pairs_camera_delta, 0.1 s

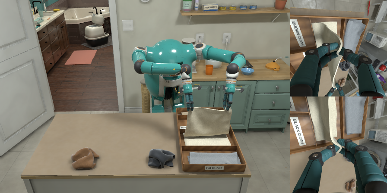R 270 71 1598, 13 99 6, -6 7 -100, 0, tips 0 -5 146, 12 5 148, -12 4 146. L 492 69 1587, -11 99 7, -4 7 -100, 0, tips 0 8 143, 12 -8 145, -12 -6 144. Base. Camera 1878, -3 -87 -48

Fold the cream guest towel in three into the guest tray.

R: position x=+0 y=+20 z=-8 rotation rx=-1.6 ry=+0.0 rz=+0.1 thumb thumb_x=+0 thumb_y=+26 thumb_z=-16 index index_x=+0 index_y=-21 index_z=-11 middle middle_x=+0 middle_y=-19 middle_z=-9 | L: position x=+0 y=+21 z=-8 rotation rx=-1.6 ry=+0.0 rz=+0.1 thumb thumb_x=+0 thumb_y=-18 thumb_z=-10 index index_x=+0 index_y=+15 index_z=-7 middle middle_x=+0 middle_y=+12 middle_z=-7 | base forward=+0 left=+0 turn_left=+0.0
